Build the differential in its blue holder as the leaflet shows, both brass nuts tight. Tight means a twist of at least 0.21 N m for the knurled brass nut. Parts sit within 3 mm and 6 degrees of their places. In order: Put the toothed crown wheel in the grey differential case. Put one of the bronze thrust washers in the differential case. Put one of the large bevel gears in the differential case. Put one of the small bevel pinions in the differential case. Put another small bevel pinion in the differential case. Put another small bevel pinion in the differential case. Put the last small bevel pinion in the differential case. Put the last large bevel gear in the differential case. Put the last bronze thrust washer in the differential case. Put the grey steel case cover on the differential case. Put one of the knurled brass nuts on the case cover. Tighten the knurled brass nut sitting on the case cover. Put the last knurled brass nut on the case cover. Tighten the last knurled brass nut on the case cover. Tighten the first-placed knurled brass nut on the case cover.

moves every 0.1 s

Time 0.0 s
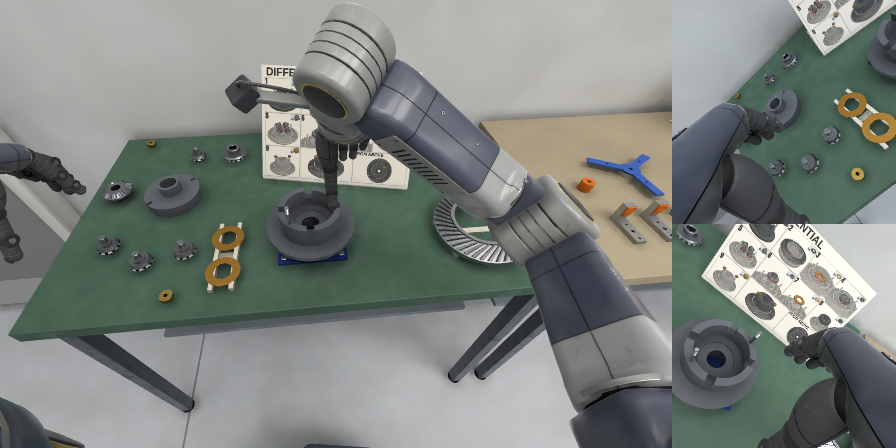C548 R501579346500600501502499600096t515488623i521606624m504606625r487607622l472604602e565572314 L408575317500600501497501400096t515512623i521394624m504394625r487393622l472396602e383588257

R501499499 L501499499
R501498499 L501498499
R501494498e500495500 L501494499e500495500
R501489498e500489500 L501488498e500489500
R501483499e500484500 L501483498e500484500
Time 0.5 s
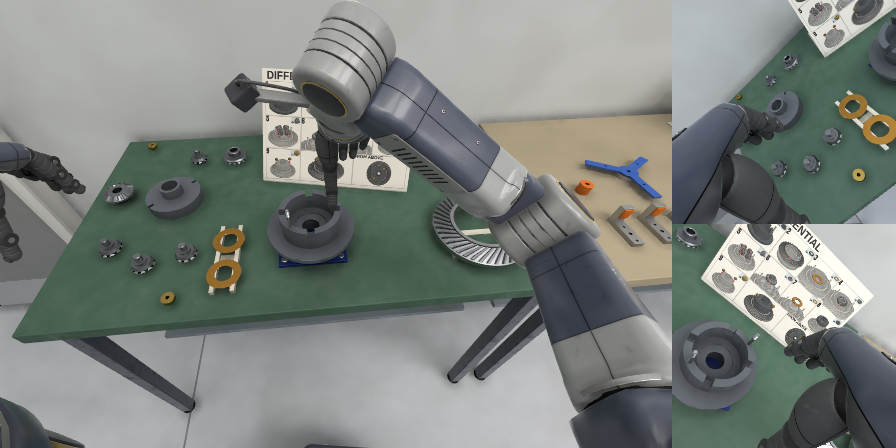C548 R501579345500600501502499600096t515488623i521606624m504606625r487607622l472604602e565572314 L408575317500600501497501400096t515512623i521394624m504394625r487393622l472396602e383589257

R501479499e500481500 L501479498e500480501
R501475499e499477500 L501474499e499476503
R501475498e499478500 L502475499e499476503
R501478499e499480500 L502478499e500479501
R501480499e500480500 L501480499e501481500
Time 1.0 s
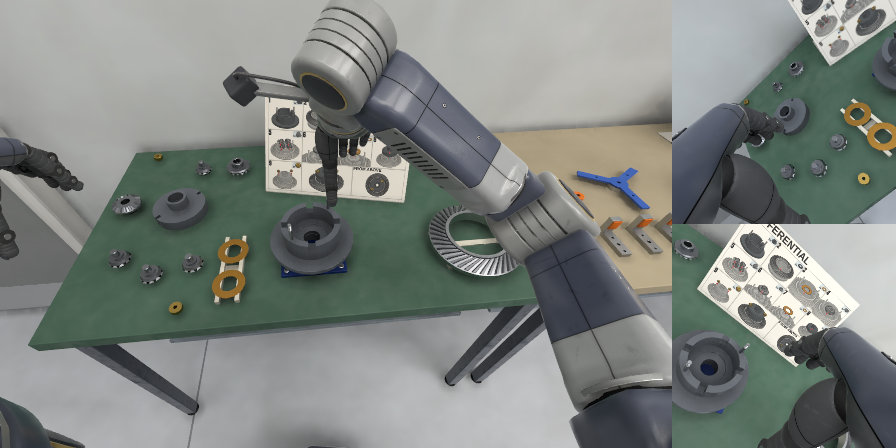C548 R501577346500600501502499600096t515488623i521606624m504606625r487607622l472604602e564572314 L408573317500600501497501400096t515512623i521394624m504394625r487393622l472396602e382588258

R501478499e500479500 L501478499e500479501
R502479498e500480500 L501478498e500480501
R502479498e500480500 L501478498e500480501
R501480499e500480500 L501480499e500481500
R501481499e500481500 L501481499e500481500
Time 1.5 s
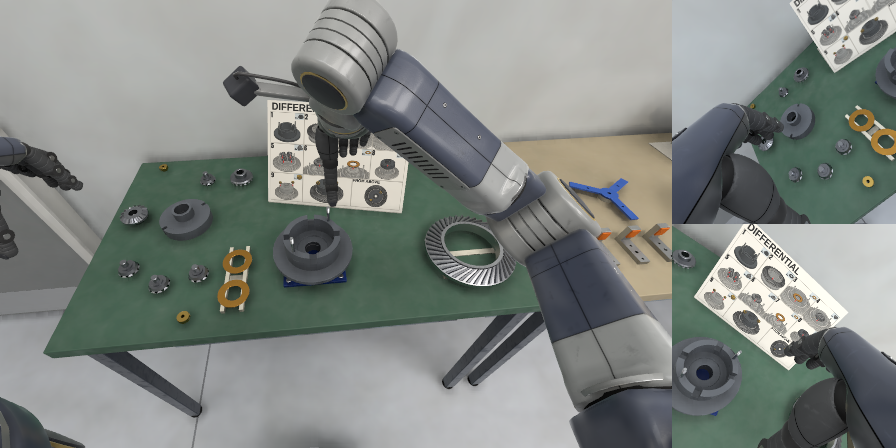C548 R501577346500600501502499600096t515488623i521606624m504606625r487607622l472604602e564571314 L408573317500600501497501400096t515512623i521394624m504394625r487393622l472396602e382588258

R501481499e500482500 L501481499e501482500
R501480499e500480500 L501480498e501481500
R501479498e500479500 L502479498e501480500
R501478498e500478500 L502477498e500478501
R502477498e500478500 L501476499e500478501
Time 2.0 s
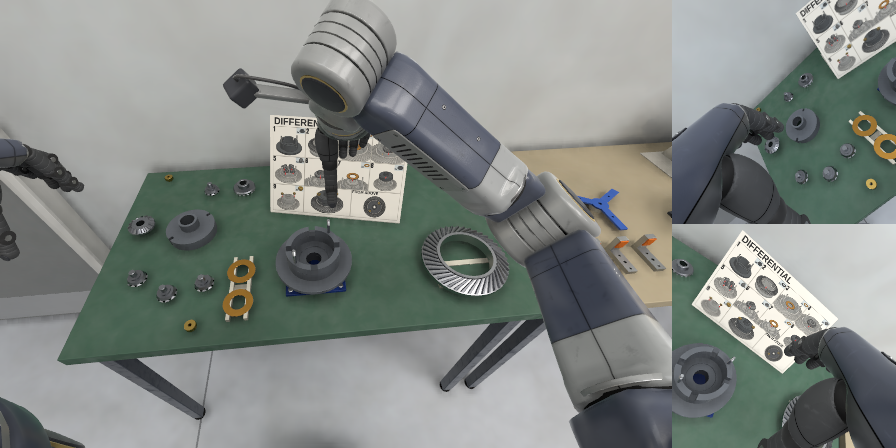C548 R501577345500600501502499600096t515488623i521606624m504606625r487607622l472604602e564572314 L408573317500600501497501400096t515512623i521394624m504394625r487393622l472396602e383588258

R502478499e500479500 L501478499e500479501
R501479499e500480500 L501480499e500480500
R501480499e500481500 L501480498e500481500
R501480498e500481500 L501479498e500481501
R501482498e500482500 L502482499e501483500
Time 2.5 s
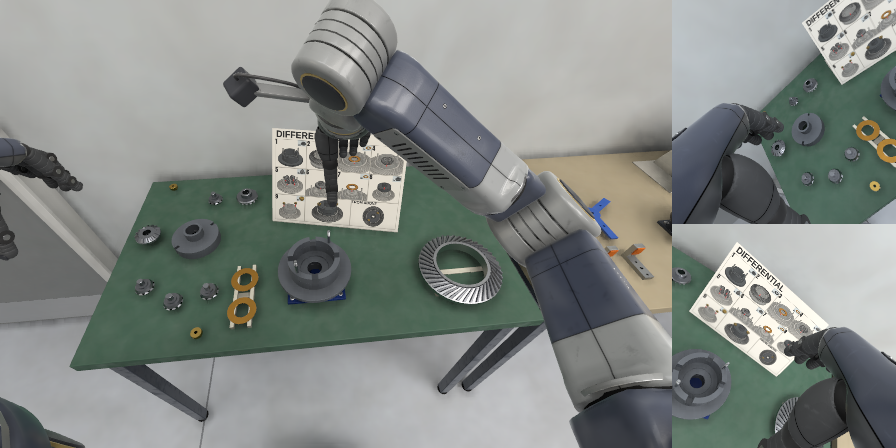C548 R501577345500600501502499600096t515488623i521606624m504606625r487607622l472604602e564572314 L408573317500600501497501400096t515512623i521394624m504394625r487393622l472396602e383588258

R501486498e502485499 L502486499e502486498
R502492499e503492499 L501492498
hold
hold
hold
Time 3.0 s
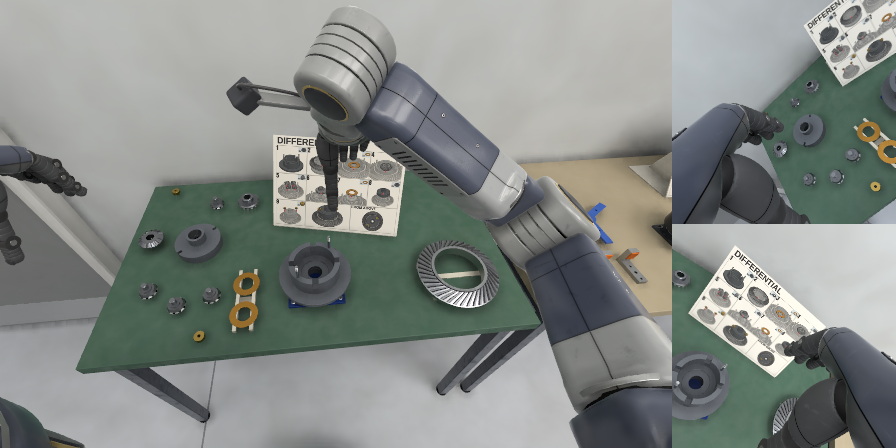C548 R501579346500600501502499600096t515488623i521606624m504606625r487607622l472604602e565572314 L408576317500600501497501400096t515512623i521394624m504394625r487393622l472396602e383589257

hold
hold
R501499498 B501498500
B505492500
B512482501
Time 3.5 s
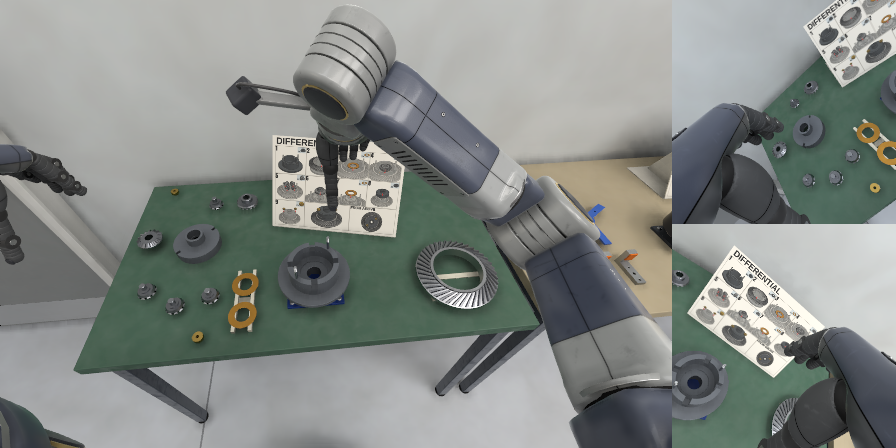C548 R501579346501600501502499600096t515488623i521606624m504606625r487607622l472604602e566572314 L408576317500600501497501400096t515512623i521394624m504394625r487393622l472396602e384589258

L505498501 B520472502
B526463502
B530455502
B533450502
B535448502
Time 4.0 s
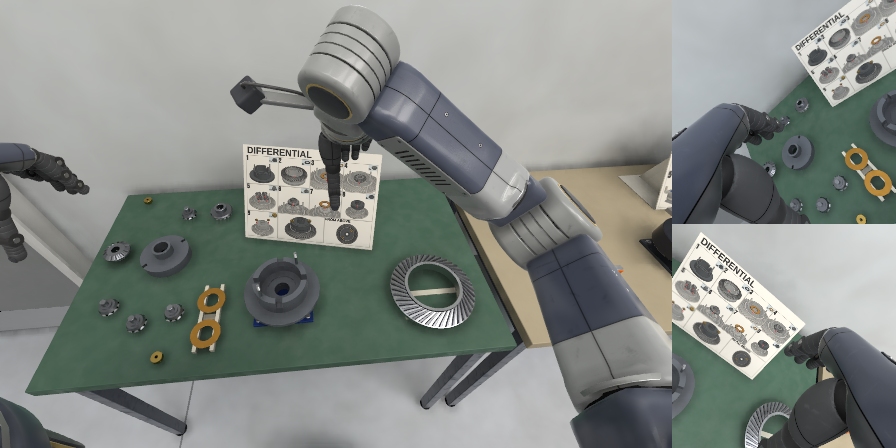C548 R501580346500600500502500600096t515488623i521606624m504606625r487607622l472604602e562572311 L408575317500600501497501400096t515512623i521394624m504394625r487393622l472396602e380588256

B536448502
B534450503
B531454503
B527460502
B522468501
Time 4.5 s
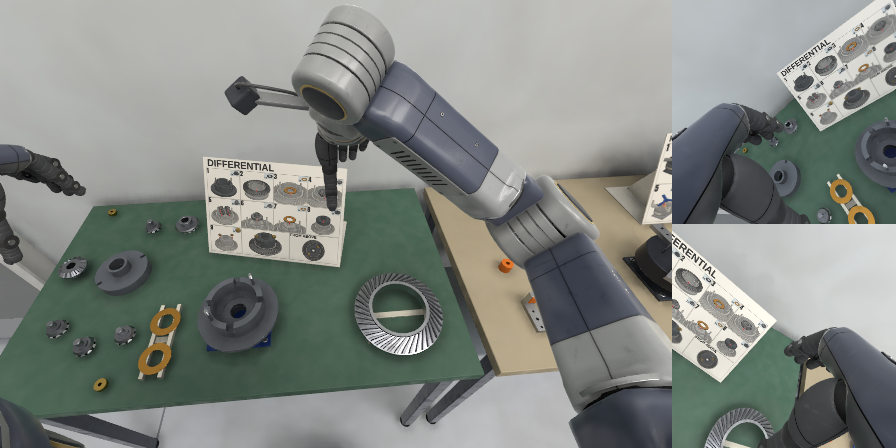C548 R500579345500600501502499600096t515488623i521606624m504606625r487607622l472604602e562572312 L407575317500600501497501400096t515512623i521394624m504394625r487393622l472396602e380589255

B515477501
B508488500
hold
hold
hold
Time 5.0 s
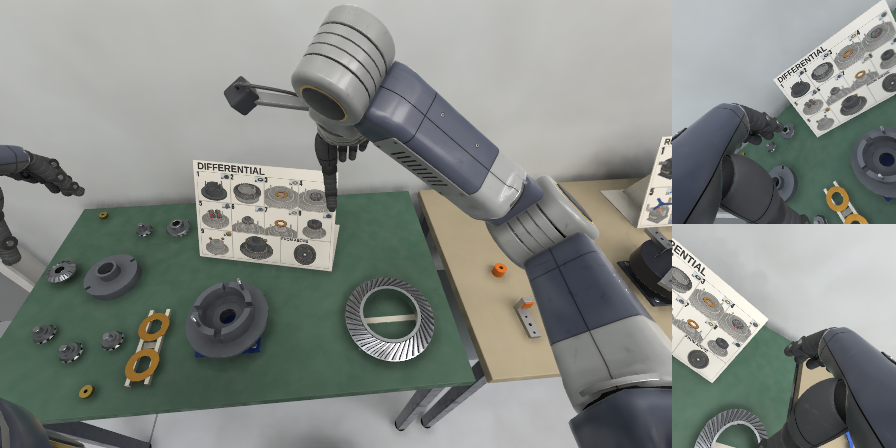C548 R501579345500600501502499600096t515488623i521606624m504606625r487607622l472604602e565572314 L408575317500600501497501400096t515512623i521394624m504394625r487393622l472396602e383589257

hold
hold
hold
hold
hold
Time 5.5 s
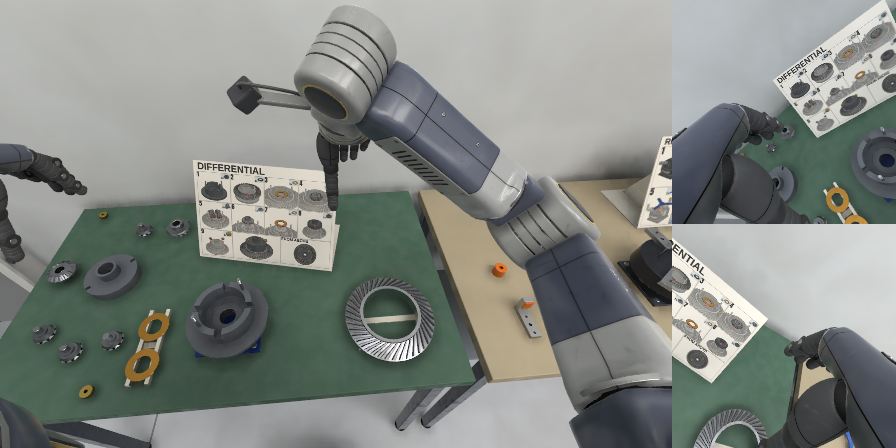C548 R501579346500600501502499600096t515488623i521606624m504606625r487607622l472604602e564572313 L408575317500600501497501400096t515512623i521394624m504394625r487393622l472396602e382589257

hold
hold
R509509500498505503500t500508501i500492501m500492500r500492500l500494503e513501498 L510508502498496498500t500492501i500508501m500508500r500509500l500506503e498497496
R520521502495510506500t500505501i500498501m500499500r500494500l500496502e526503495 L522517506496491495500t500495501i500502501m500501500r500506500l500504502e496493491
R530532503492514509500t500519504i500490503m500493501r500492500l500495503e537506491 L533526508493486493500t500481504i500510503m500507501r500508500l500505503e495490491
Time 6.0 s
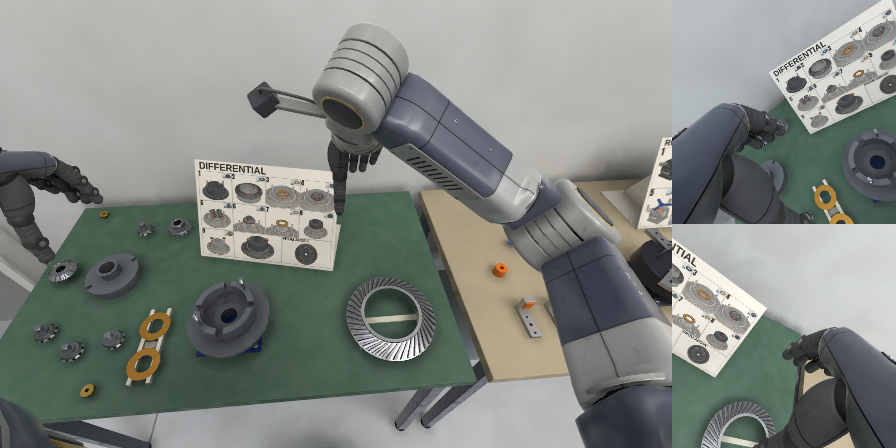C548 R506586346494600496512505599093t515494624i521602625m504602625r488600622l472600605e571573313 L414581319505600497506497400093t515506624i521398625m504398625r488400622l472400605e383587255

R535538502490518511500t500504500i500495500m500495500l500501500e544508486 L539532509492483491500t500496500i500505500m500505500r500504500l500499500e494486493
R537543500489520513500i500497500m500496500e547507482 L541536509492481490500i500503500m500504500e493480496
R537545500488521513500i500501498m500497499l500497501e547506478 L540537508491480489500i500499498m500503499l500503501e493477502
R537546500488521513500t500503500i500501500m500498500r500499500e539518475 L539538509491480488500t500497500i500499500m500502500e500489515
R537547500489521513500t500520501i500490501m500493500l500498501e530532472 L539538510491480488500t500480501i500510501m500507500l500502501e508506527
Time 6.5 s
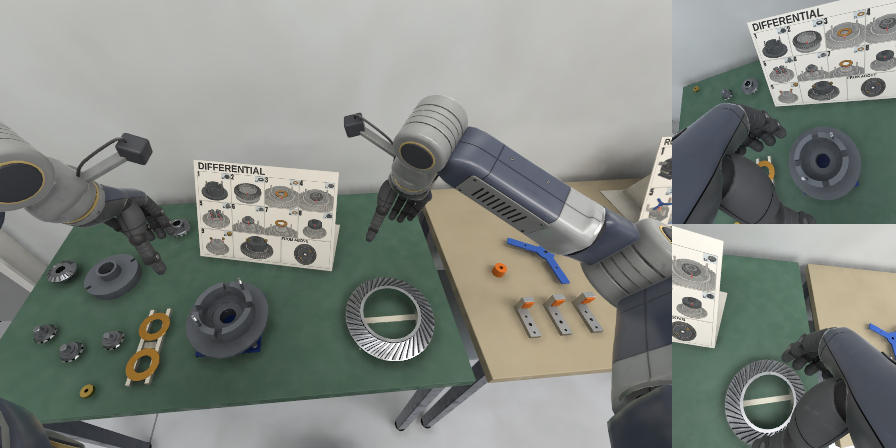C548 R524610347467593482543532584081t515500625i521597626m504596625r488597622l473594607e594579303 L435601325528595486538475411081t515500625i521403626m504404625r488403622l472406607e379579256

R537547500489521512500t500499500i500499500m500499500e523538469 L540538510491480489500t500501500i500501500m500501500e512517532
R537547501489521512500m500501500e518537468 L541538510491480490500m500499500e516522532
R536546501489521513500e514535468 L541539510491480489500e519524529
R536545501489521512500e509532468 L541540510491480489500e521526526
R538545501488520512500e505529470 L539540509491480490500e523527521
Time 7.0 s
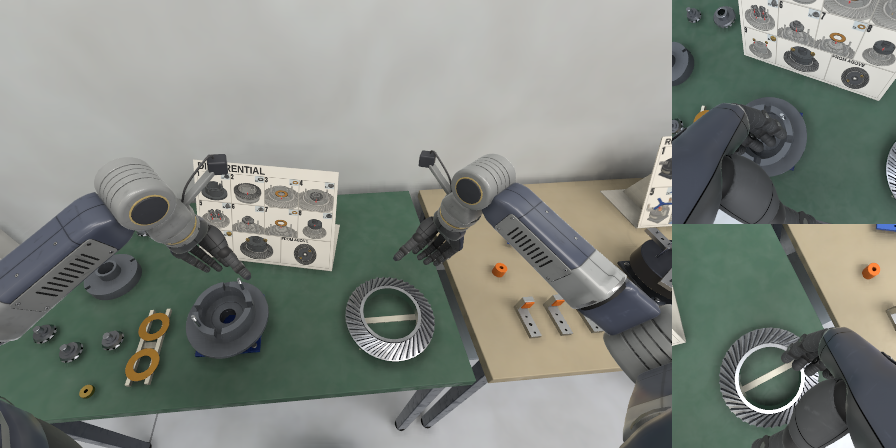C548 R542635348439577482560560553082t515498625i521596626m504596625r488597622l472597606e604598285 L458622331553584485559451436083t515502625i521404626m504404625r488403622l472403606e388590272

R539546502489520512500e500529471 L538540508491480490500e524528517
R537547500489521512500 L539540508491480489500e526529514
R535547498489521512500 L541538509492480489500e529531511
R534546498489520512500 L541537508492480489500e533534507
R533542498490519511500 L541538507491480489500e533531504
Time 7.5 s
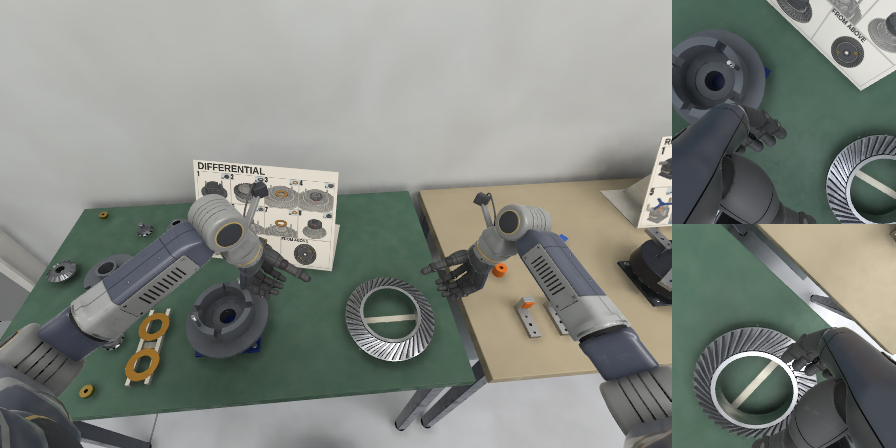C548 R561660349418557495556582514082t515498625i521596626m504596625r488597622l472597606e603611271 L481643337573568495564430470083t515502625i521404626m504404625r488403622l472403606e403607279

R527533498492516508500 L540539508491480489500
R519523498494511506500 L539539509491480490500
R510512499497506503500 L538537509491480490500
L537534508492481490500e528515503
L530528505494485492500e521510503
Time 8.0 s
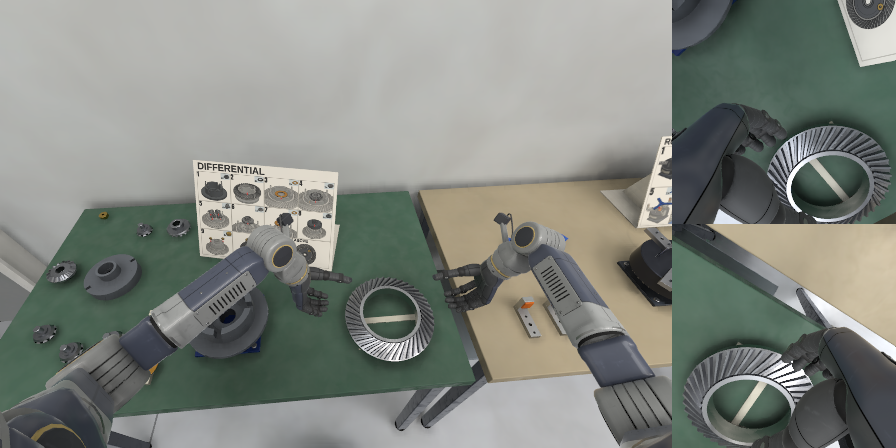C548 R568669350414550503550586500083t515498625i521596626m504596625r488597622l472597606e601614269 L502663343583554513554416505083t515502625i521404626m504404625r488403622l472403606e420619280

L521520503496489494500
L510510501498494497500
L502502500499498499500
hold
hold
hold
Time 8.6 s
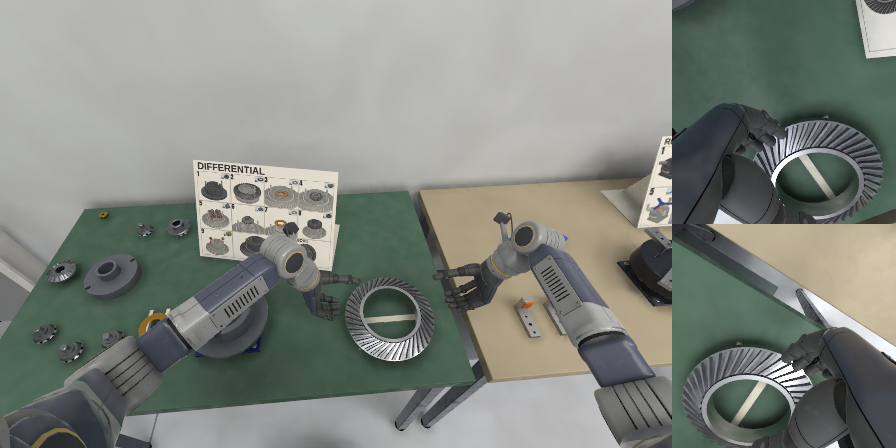C548 R568669350414551503551586500083t515498625i521596626m504596625r488597622l472597606e601614269 L506667344584551518550414512083t515502625i521404626m504404625r488403622l472403606e424621280

hold
R499499498 L499498499
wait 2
R499499499
hold
R499501499 L500501499
R498510499 L501511499
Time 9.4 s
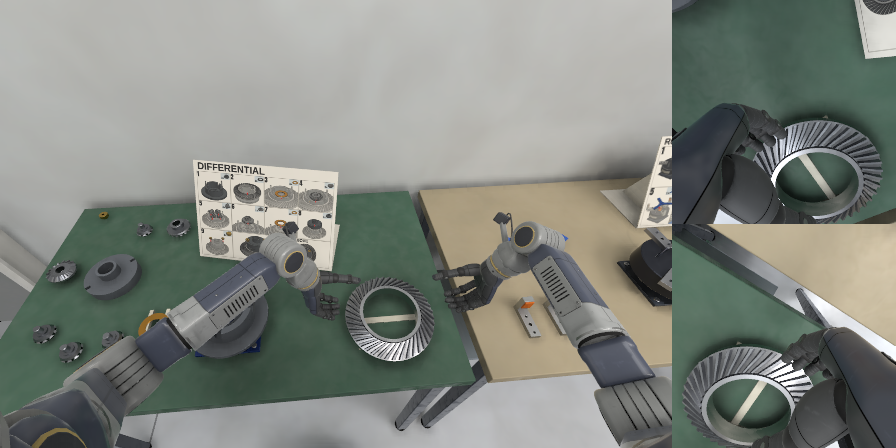C548 R568669350414551503551586500083t515498625i521596626m504596625r488597622l472597606e601614269 L506667345584551518550414512083t515502625i521404626m504404625r488403622l472403606e424621280

R496521499 L502523498
R494530498 L502531498
R492533498 L502534499e508503499
R491531498 L504531499e508502501
R490526498 L506525499e509502503
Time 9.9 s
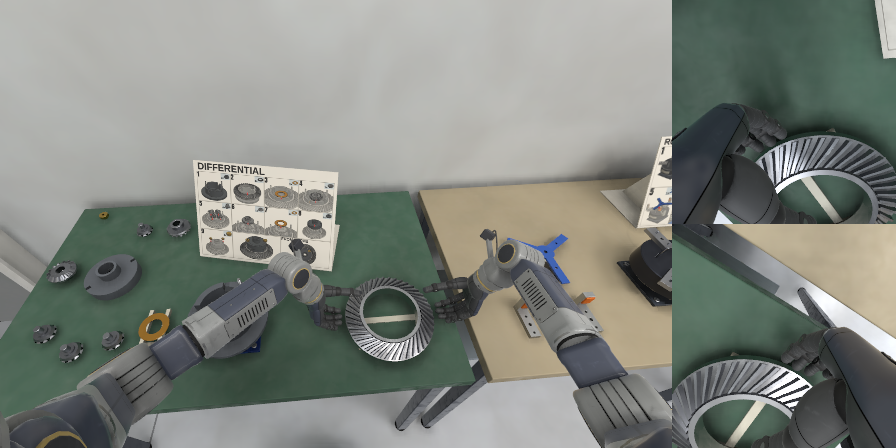C548 R565684349414550502550586500083t515498625i521596626m504596625r488597622l472597606e596617270 L508683345584551518550414512083t515502625i521404626m504404625r488403622l472403606e428624279

R487515498 L510515499e510500506
R484505498 L514506500e510497509
R482501498 L516501501
R479501497 L518500500
R481501498 L516500500m500504500r500504501
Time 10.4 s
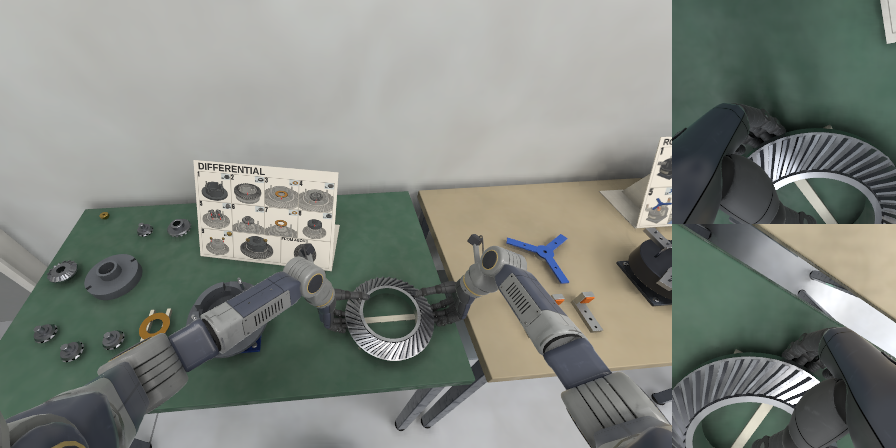C548 R560688350416553503553585500086t515498625i521599625m504599625r487602621l472597606e594619272 L514688346583554518552416512086t515502625i521401625m504401625r487398621l472403606e433623284

Ri500496501m500496501r500494501 Li500504501m500505500r500507501
R487502498i500495501m500495500r500492501 Li500505501r500508501
Ri500494501m500494500r500491501 Li500506501m500506501r500510501
Ri500493501m500493500r501490501 L510500499t501493500i500500501m500499500r500499501
Rr501489502 Lt503477500i500501501
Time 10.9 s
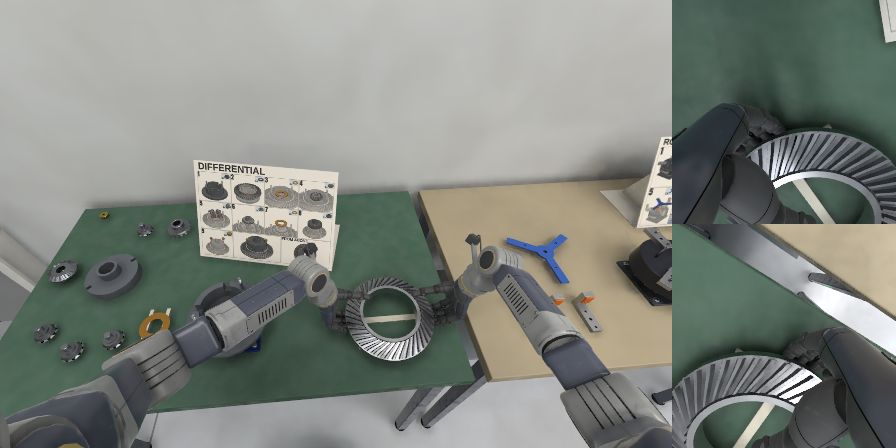C548 R560688350416554503554584500086t515498625i521599624m504599625r487601621l472597606e593619271 L514688346581555518554417512085t515501625i521401624m504401625r487398621l472403606e433622285

Ri500493502m500493501r501489502 Lt503470501i500500501m500499500
Ri500492502m500493501r501488502 Lt503470499i500506501m500505501r500505501
Rm500492501r501487501 Lt503474497i500512502m500516500r500513502
Ri500492502 Lt503476495
Rr500487501 Lt502483496
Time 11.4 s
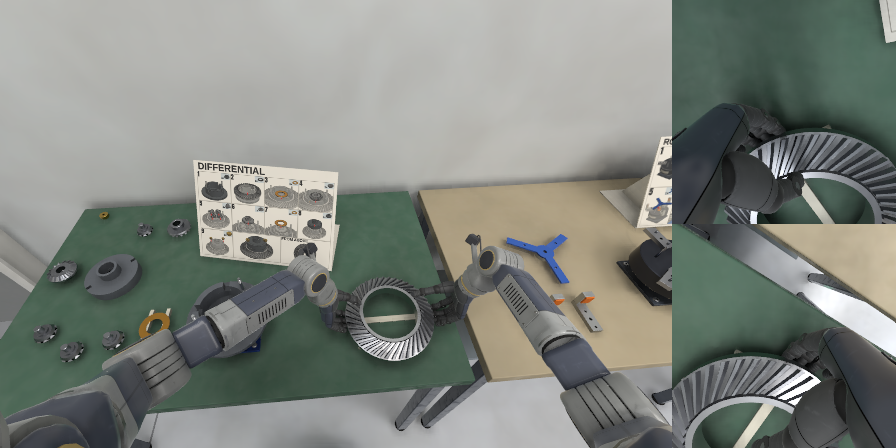C548 R560688350416555503555584500084t515498625i521597625m504597626r487599621l472597606e593619271 L514688346581555518554417513042t520459623i521403625m504403625r487400622l472403606e433622285

Ri500492502m500493500r500487501 Lr500510501
Rr501486501 Li500509501r500510501
Ri500492501 Lr500511501
Rm500493499r501485501 Li500509501
Li500510501r500511501
hold
Rt501507500i500501500m500501500r500501500 Lr500511501
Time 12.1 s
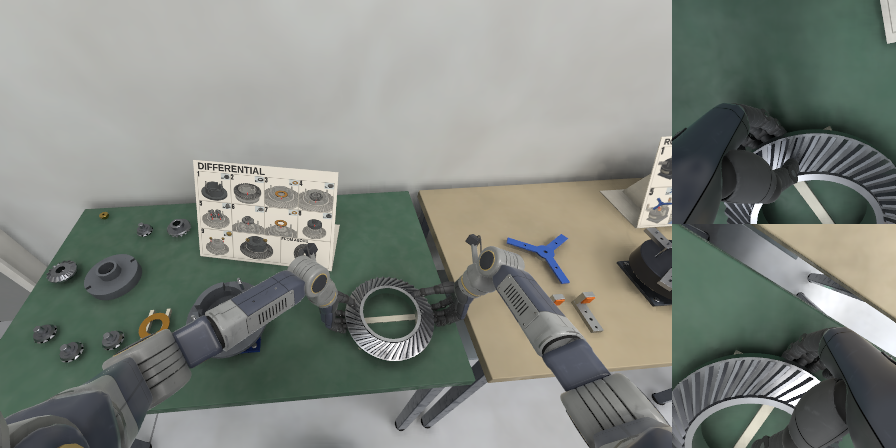C548 R560689350416555503555584500083t515498625i521596625m504596625r487598621l472597606e593619271 L514688346581556517554417513030t521450620i521404625m504405625r487402622l472403606e433622284

Rt503523500 Li500510501r500511501
Rt503530501m500501500 Lr500512501
Rt503530499i500494501m500494500r500495501
Rt503526497i500486502m500485500r500485502
Rt503524495 Li500510501
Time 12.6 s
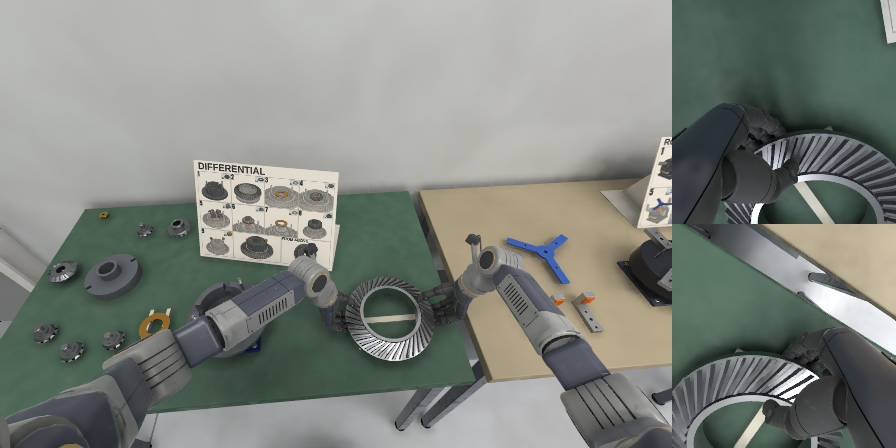C548 R560688350416555503555584500045t520537624i521598625m504597625r487600621l472597606e594619271 L514688346581556517554417513030t521450620i521405625m504406625r487403622l472403606e434622285

Rt502517496
Lr500512500
Ri500489501 Li500510501
hold
Ri500488501
hold
Li500510501
R486498497 L511496498
R486492497i500488501 L511491499r500512500
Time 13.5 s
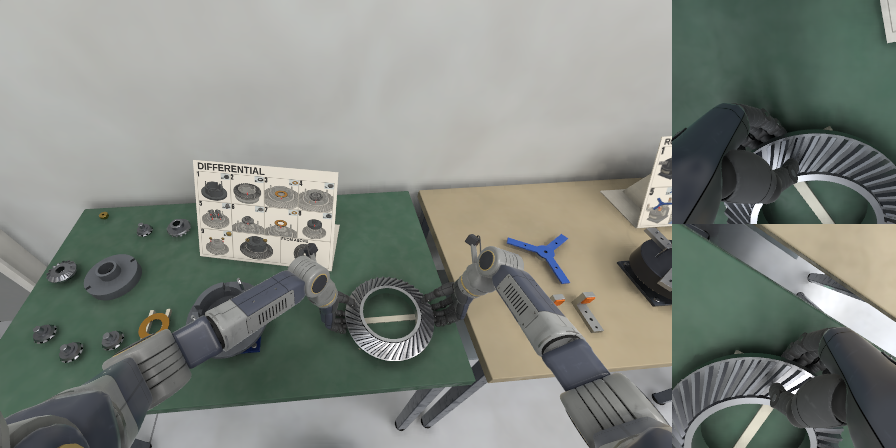C548 R560689349416555503555584500030t521550620i522596625m504595625r487598622l472597606e593619270 L514688345581556517555417513030t521450620i522405625m504406625r487403621l472403606e433622284

R486487498 L511485499
R487481499 L510480498
R488476498m500488500 L508475497i500512501
R489473497m500486500 L508472496m500512500
R489475496i500486501e505494504 L507473496i500512501m500513500
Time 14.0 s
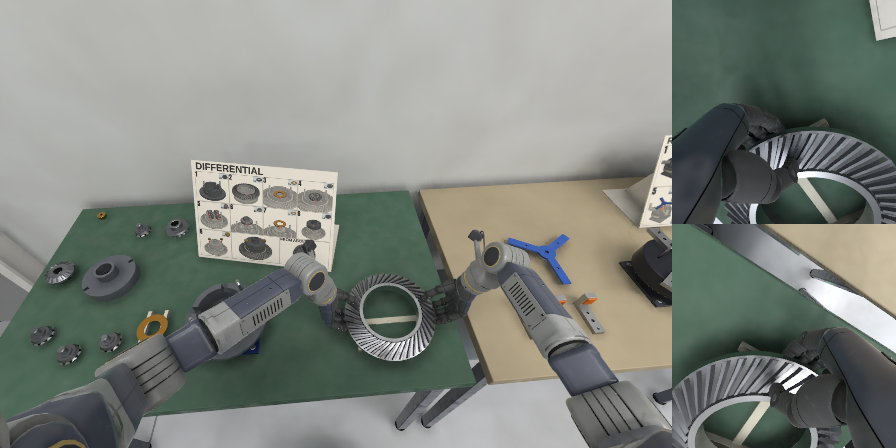C548 R559683347415553503553585500033t521550620i522598624m504598625r487602621l472597606e594619266 L514683343582554517553416512033t521450620i522402624m504403625r487399620l472403606e431623280

R489481497i500487501 L507479497m500514500
R490487498500500502500
hold
Rm500486500 Lt500498498m500514500
R490488499 L507486498t499500498
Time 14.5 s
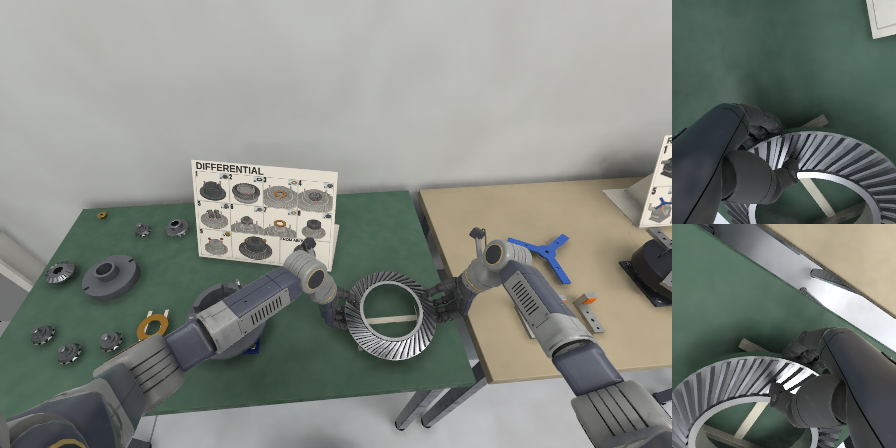C548 R558681347415552503552585500032t521550620i523598624m504598625r487602621l472597606e595618266 L514681343583553517552415512031t521449620i523403624m504404625r487399620l472403606e430623280

R490478498 L507476498t498501499e500492511
R490467498499500502500 L507466499499499497500t499499498m500515499e499489514
R489458498498500502500 L506457499498499497500t500500501i500511501e499488515
R489455498498500501500 L506454498498500497500t501500501e499488515
R489454499498500501500 L506452499498500497500t501500502e499487517
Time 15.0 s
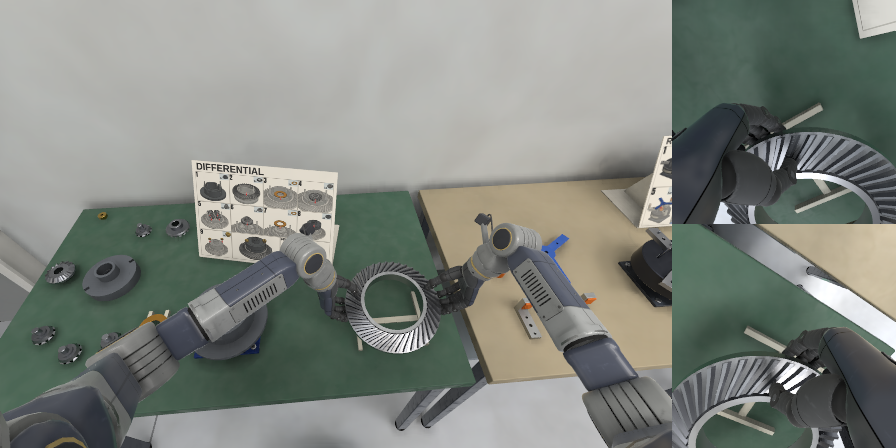C548 R558668348415553502553585498032t521550620i523598624m504598625r487603620l472597606e598616267 L514668344583553516552416514031t520449619i523403624m504404625r487398620l472403606e428620284

R489454499498500502500 L506453499t501498500e500487518
R486455498498500502500 L502453499498500497500t501495498e499487516
R480455497498500502500 L496454497t500493496e496487513
R471458497 L487457497499499497500t499495497e491488509
R462463497 L478462497499499498500t498497497
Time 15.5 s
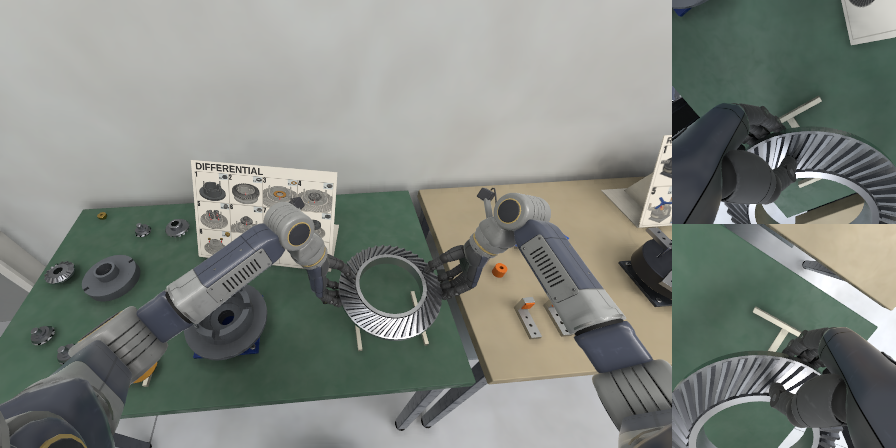C548 R552650348415553501553585496032t521550620i523598624m504598625r487603620l472597606e600611271 L508650344583553515551416516029t520447618i523403624m504404625r487398620l472403606e423615287

R455472496499500501500i500487501 L471471497
R451479496 L466479497
R449485495m500486500 L464486497499500497500t498502502
R449488495e485497519 L464489497t499502502e483498488
R449490494m500486500e485496519 L465490495t499501502e483496488
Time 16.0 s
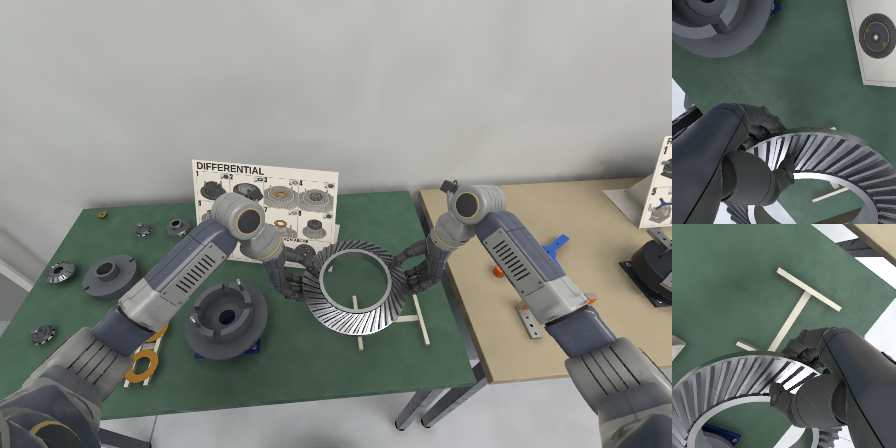C548 R532646347415553500553585495032t521550620i524598624m505597626r488603620l472597606e595611278 L488646344584553514551415517030t518448619i523403624m504404625r487398620l472403606e415615279

R450489494e483496520 L466490494t500500501e485497488
R450489494e481496520 L466489494e487498488
R450488494t499501499 L466490494t500499499e487497489
R450488494 L465490495t501498498e488496490
R450488494t499502498 L465491495t500501499e489495491
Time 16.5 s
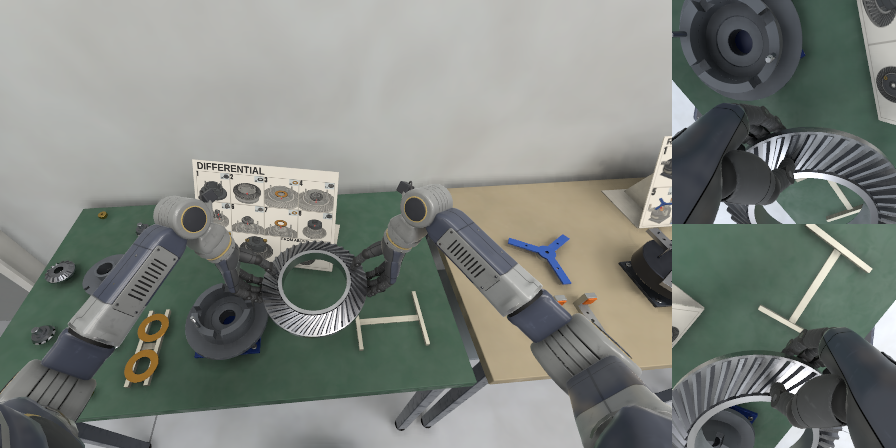C548 R509646346415553500553584495031t521551620i524598623m505597626r488603620l472597606e587611285 L465645343584553515550415517029t518447618i523403624m504404625r487398620l472403606e407615269

R451488493t500503497 L465491495t500501499e489494492
R452487493t499502498 L466490495t500500498e489493493
R452487494t501500500 L466490494t500500501e489493494
R452487496t500501500 L466491493t500501502e489492494
R453489495t500500501m500486500 L466491494
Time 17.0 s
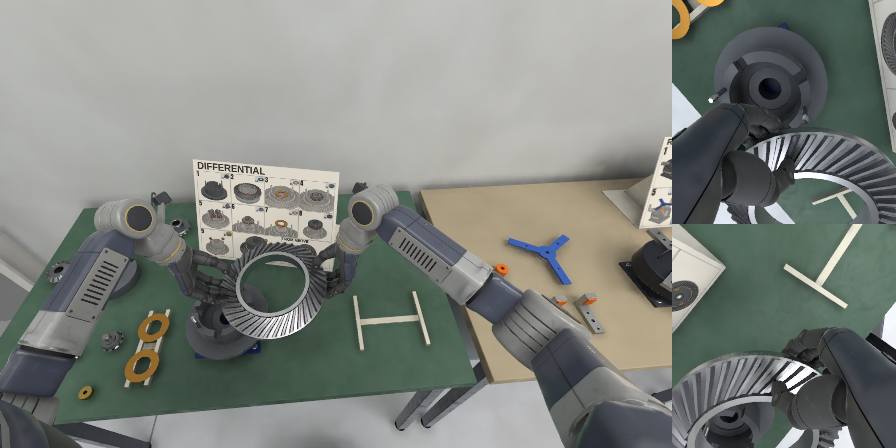C548 R487647345415553500553584495029t521552618i524597624m505597626r488603620l472597606e575608294 L443646341584552515550415517030t518449619i523403624m504404625r487398620l472403606e402614261

R454488496500500503500 L466490496
R454488496 L467489496
R453487497t499501499 L467489495
R452487495t499502498e461482516 L467489495e488486502
R452486494t499503497 L468489496e487484504
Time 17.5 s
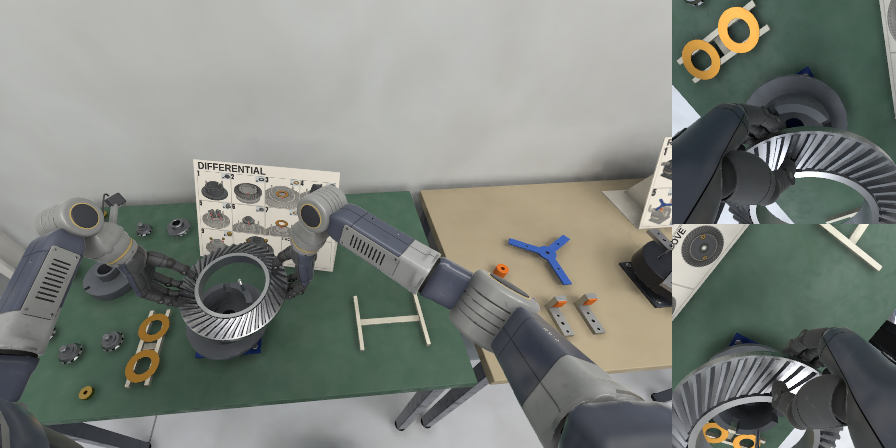C548 R465647344415553499553585495030t520552618i524598624m505597626r488603620l472597606e559604299 L421646340584552515550415517031t518449620i523403624m504404625r487398620l472403606e397610257

R457485494t498504497 L472489497
R465484495 L480489497
R479484496 L494488497
L505489497
R497484496
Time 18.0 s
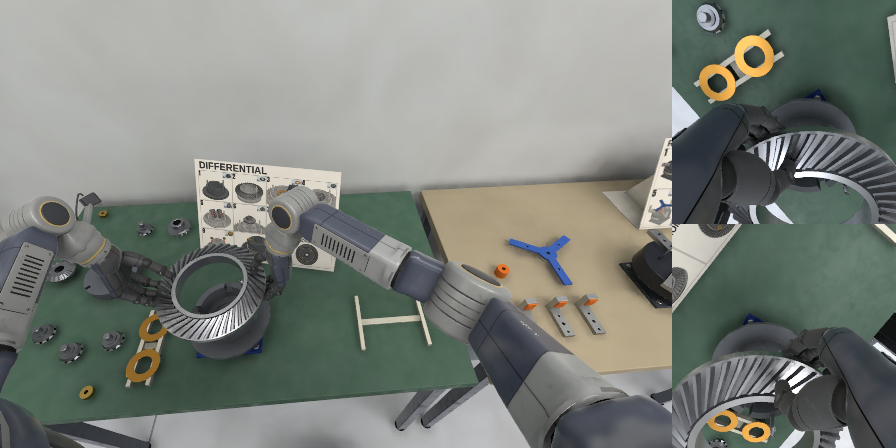C548 R456647344415553499553585495028t519554616i524598624m505597626r488603620l472597606e550601301 L412646340584552515550415517031t518449620i524403624m504404625r487398620l472403606e395606257

Li500511500
R495485496 L509490498
R494489495499501500500 L508496497498500498500
R494494494497500499500 L509502496497500497500
R495501494496500499500 L510508496497500497500
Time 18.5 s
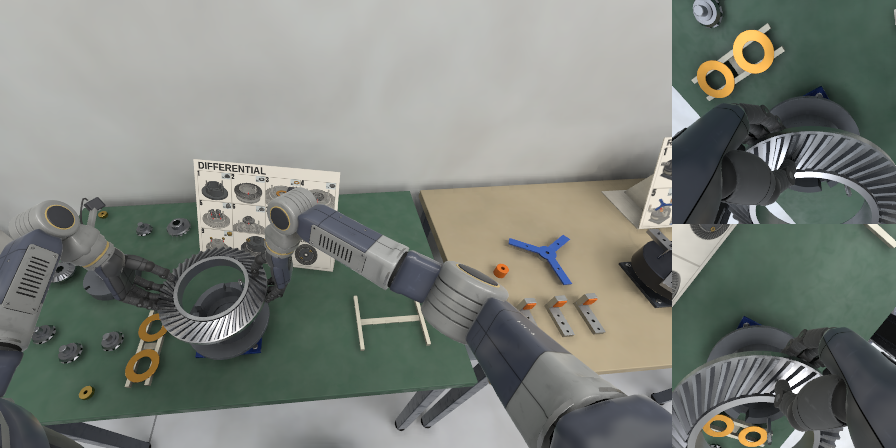C548 R456650343416555498555583493028t518554616i524598624m505597626r488603620l472597606e549601301 L412649339585551513548414519030t518449620i524404623m504405625r487399620l472403606e396607257

R495504495 L510510497498500498500m500515499
R495508496 L510512498
R495510497 L510512498
R495509496 L509512498e503500506
R494504495t499497504 L508510497e501499506
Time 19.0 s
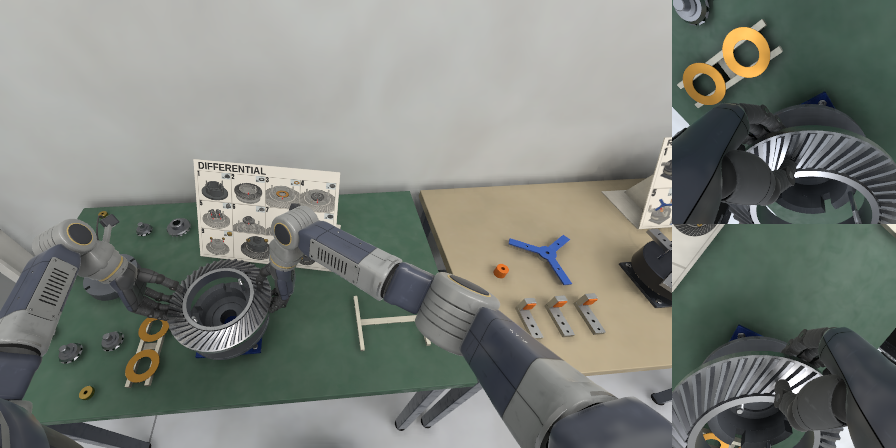C548 R456662343417555497555583492028t519554616i524598623m505597626r488603620l472597606e547604298 L412661339586550512547414520030t518449620i524404623m504405625r487399620l472403606e398610257

R494496496t499497505 L508502497
Rt499496505
hold
Rt499497502 L509488499
Rt500497499
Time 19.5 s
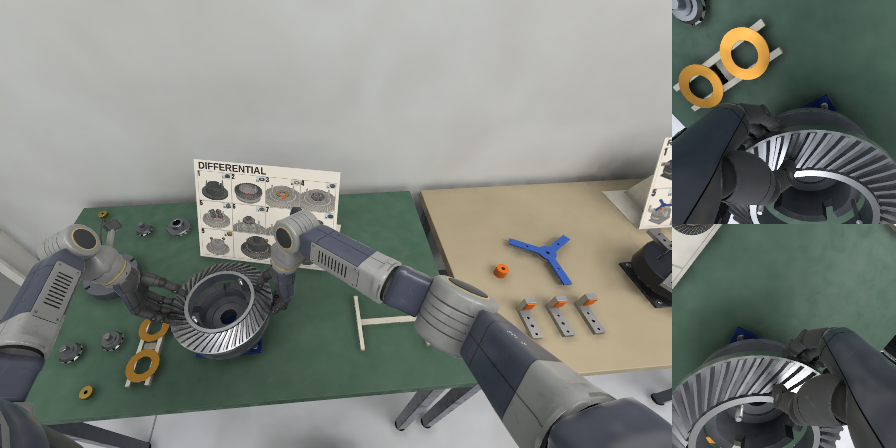C548 R456664343416555498555583492031t517551621i524598624m505597626r488603621l472597606e546605298 L413663339586550512547414520030t518449620i524404623m504405625r487399620l472403606e399611257

R492486495 L507489498i500511500
R491486495500500500500 L506490498500499498500
R491485496t501503498 L506492498
R492486497t502508496 L507492498t500499500
R493487497500501502500t503513494i499488501m500486500 L508492498t500497498
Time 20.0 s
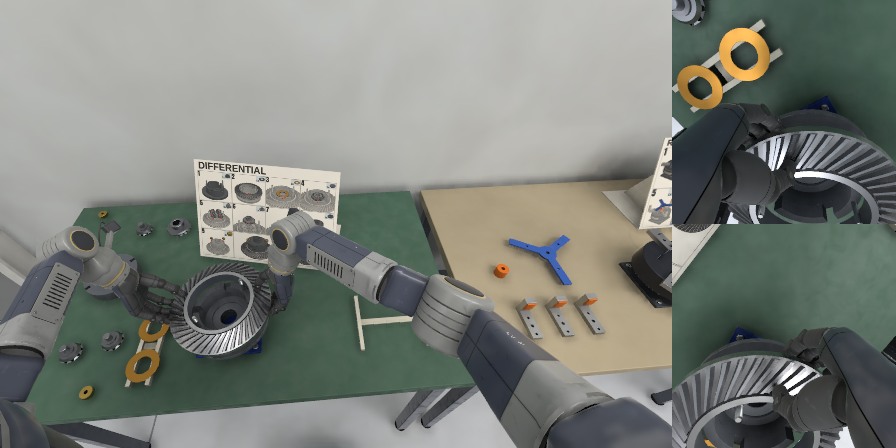C548 R456665343417556498556582493031t518550619i524597624m505596626r488603621l472597606e545605298 L412664339586549513546414520029t518449620i525405622m504405625r487399620l472402606e399611257

R494487496t503515492 L508492499t501495496
R494487496t504515492 L509492499t500496497
R494488496i499487501 L509492499t501496497
R494488497 L508492499t501495496
R493488497 L508493499
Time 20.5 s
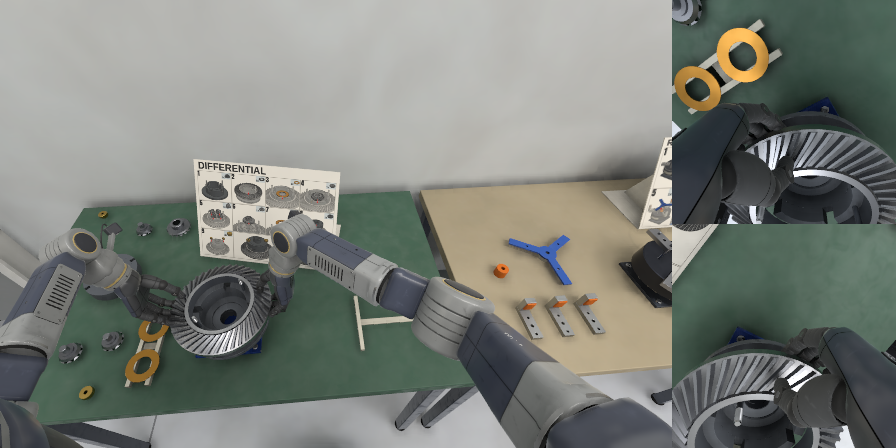C548 R455666343417555498555583493027t520556617i525599623m506597626r488603620l472597606e545605297 L412666339586549513546414520026t519445616i525404622m504405625r487400620l472402606e399611258

R493489497 L508493499
R494489497 L508493498500500500500
hold
hold
Lt498506506
L508489499t498507507
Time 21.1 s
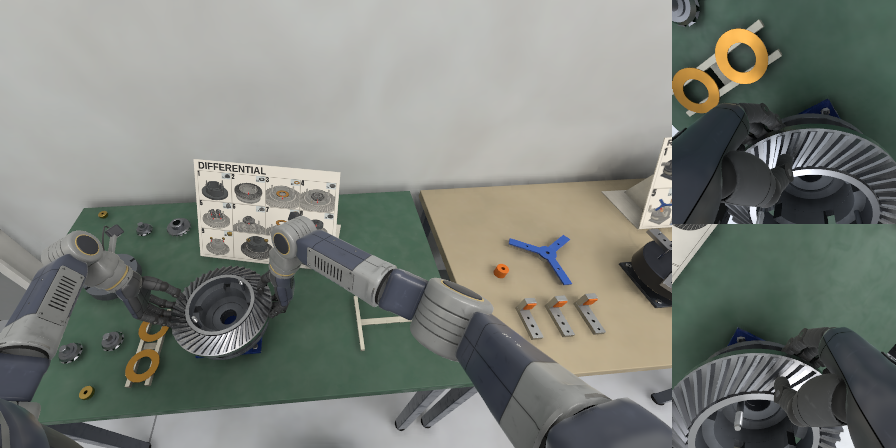C548 R455667343417555498555583493026t520557616i525599623m506598626r488603620l472597606e545606297 L412668338586549513546414519025t519444615i525404622m504405625r487400620l472402606e400612258

R494486497 Lt497508508
R494489496500501501500 L508492499t498507505
R494492496501501501500 L509495498501500500500t499502501
R495495496 L509498498t500501499
R495496497e490493503 L509499498501499500500t501496497
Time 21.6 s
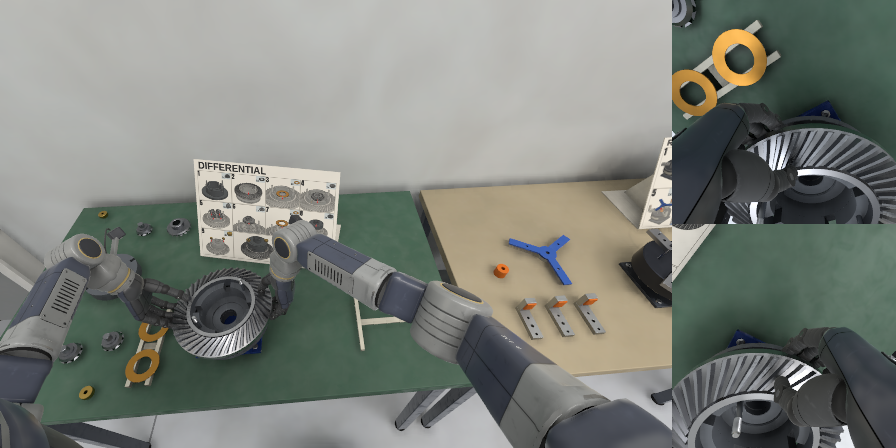C548 R455670343417555499555583494026t520557616i525599623m506597626r488603620l472597606e545607296 L412670338586549513547414518034t516453623i525404622m504405625r487400620l472402606e400612258

R495497497e489492503 L509500498t501496497
R494496497e487492502 L509499499
R494493496 L509495499t501498498
Lt501498498i499511500
Rt498492505 Lt500499500
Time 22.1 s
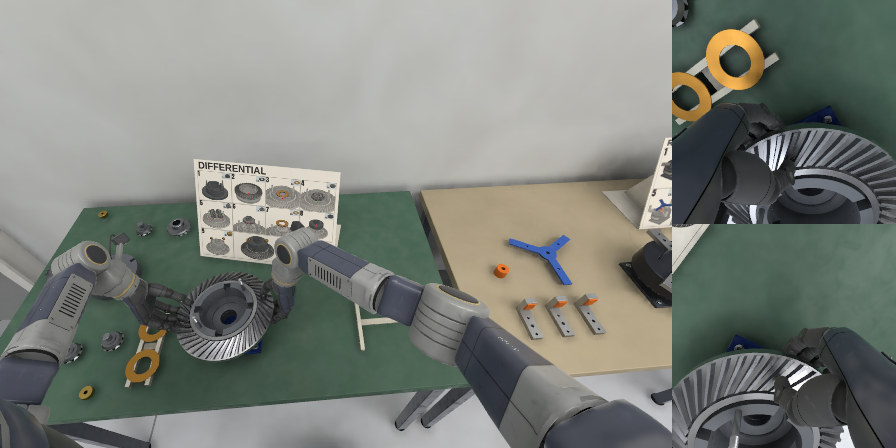C548 R456674342416555499555583494026t521557616i525600623m506598626r488603620l472597606e544607296 L412674338586550513547414518030t518449619i525403622m504405625r487400620l472402606e402614257

Rt497488506
R495486496t497490504i499490501m500488500r499490502 L508489499i500508501m500511500r500510501
R496489496500500501500t500499500i500497500m500497500r500497501 L505493499t500500499i500503500m500504500r500504501l500501500
R499493497t502508496i500502500m500502500r500502500l500501500 L503498498i500499500m500499500r500499500l500499500
R502496498t502506496i500503500m500502500r500502500l500502499 L501501498t501502499i500498500m500498500r500499500l500498499
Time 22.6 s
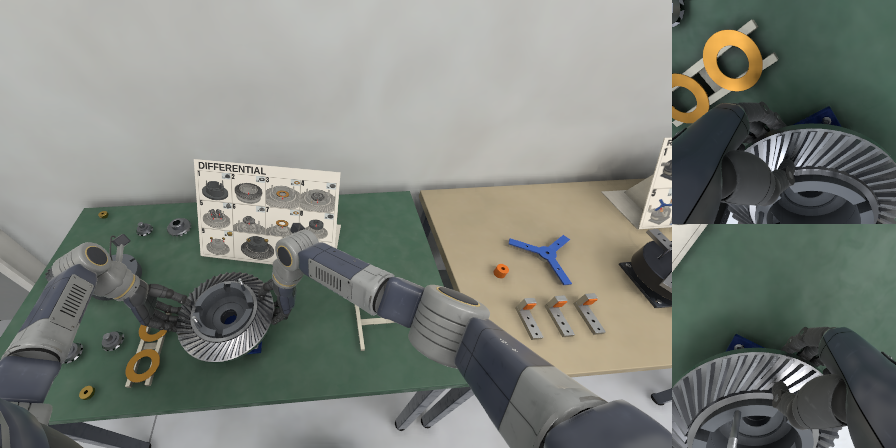C548 R455675343416554499554584495032t520554618i526602622m506599626r488607620l472598606e544608296 L412675339586549514546413518031t517449619i526401621m505404625r487397620l472401605e402614258

R506500498t501501498i500502500m500503501r500501500l500503499 L497503497t500504500i500497500m500497500r500499500l500497499
R510503499t501497500i500503500m500504501r500502500l500503498 L492505497t500505501i500497500m500495500r500498500l500497498
R514502501t498470507i498503501m498508499r500502501l500505497 L487504498t498528505i498494502m499486500r500496501l499496498
R519492502t496452509i497505501m497513498r499500501 L482492498t498545506i497494502m499480499r500498502
R520477501t496453507i496501502m497514497 L481477497t498542504i496500503m499478498r500498502
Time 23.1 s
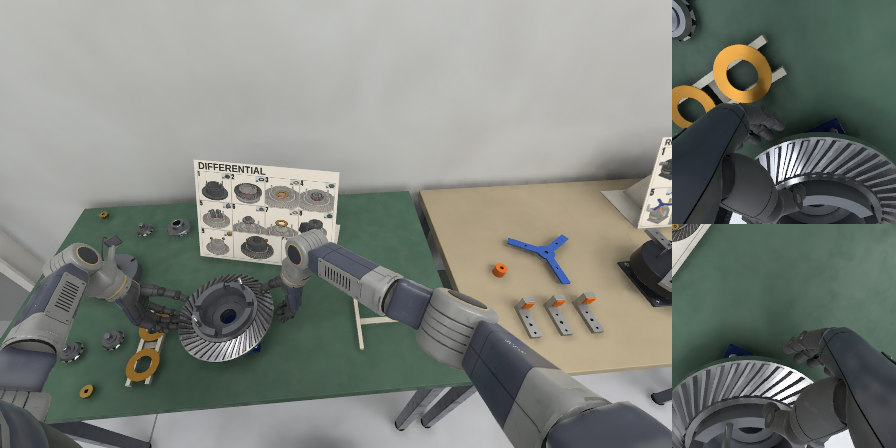C548 R460674344415553499553584494071t517521625i523608623m505606626r488608621l473601604e546609296 L405675339586549514546413519075t516483625i523394623m504392625r487393621l472397603e400612262

R514461499t497469502i497497502m499503499 L488461497t499527500m499496499l500498499e487487497
R510453498t498486499i498493502m500499500 L494452497t500512499i498506502m500502500e486485495
R508450499t499494499i499493502l499502499 L496450498i499506501m500505501r500501500e487485498
R506452500i500493500l499500500e509485512 L496452500t500503500i500507501r500502500e488485502
R505459500t500498499i500494500r500497500l499498501e507486510 L496458500m500503501r500504500l500501501e490486503
